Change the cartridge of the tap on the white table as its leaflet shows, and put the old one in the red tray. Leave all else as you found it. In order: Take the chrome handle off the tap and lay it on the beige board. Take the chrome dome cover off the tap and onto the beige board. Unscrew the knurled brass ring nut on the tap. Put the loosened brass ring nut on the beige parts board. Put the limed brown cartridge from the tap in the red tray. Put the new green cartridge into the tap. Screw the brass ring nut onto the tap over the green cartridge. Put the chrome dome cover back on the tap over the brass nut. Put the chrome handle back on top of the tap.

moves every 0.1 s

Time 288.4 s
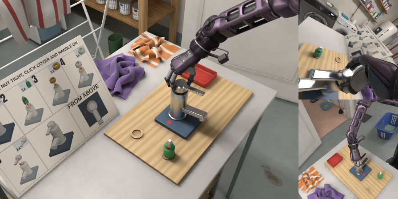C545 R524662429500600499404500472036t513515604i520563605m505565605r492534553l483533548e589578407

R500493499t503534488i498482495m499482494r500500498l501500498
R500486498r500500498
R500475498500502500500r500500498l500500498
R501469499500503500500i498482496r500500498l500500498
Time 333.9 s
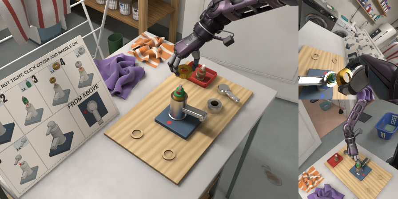C545 R526651433500600500404500471042t513510605i520565605m505565605r492535548l482534544e589571403

R495506489500493500500
R498516494499493500500
R499524497499493500500
R500525498500495500500
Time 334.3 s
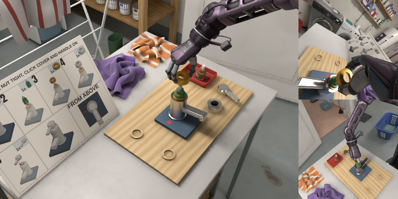C545 R524655429501600499408500460042t513510605i520565605m506565606r492535547l482535543e587575405

R500520499
R501512499
hold
hold
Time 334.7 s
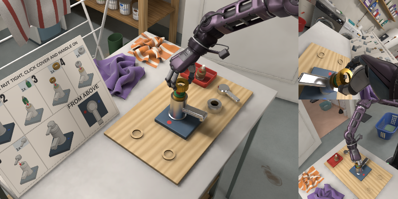C545 R524662429501600500409500458042t513510605i520565605m506565606r492535547l482535543e586579407

R500499498
hold
hold
R499503498
R498507497501500501500
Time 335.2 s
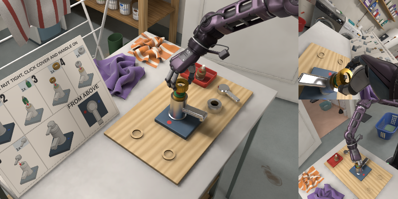C545 R523662429500600500409500458042t513510605i520565605m506565606r492535547l482535543e586579407

R499511498
R500513498
R501514499
R500512498500501500500
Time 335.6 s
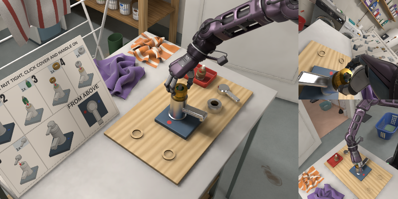C545 R523667429500600501409500458042t513510605i520565605m506565606r492535547l482535543e586582408

R500507499500510500500
R500503499500521500500
R499500499500535500500
R499500499500546500500
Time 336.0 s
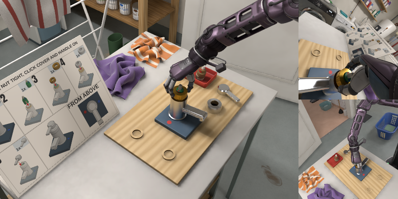C545 R523669429500600500402500483042t512509605i520564605m506565606r492535547l482535543e587580408

R499500500500552500500
R500500500501553500500
R500500500501553500500
R500500500500554500500t503516498r500501499
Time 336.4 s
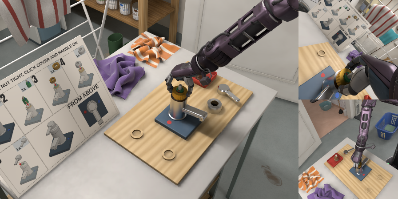C545 R523669430500600501414500552042t512509605i520564605m506565606r492535547l482535543e585573404

R500500500500553500500e466491484
R501500500500551500500e464496485
R500500499501543499500e474502491
R501500499500532499500e487508499
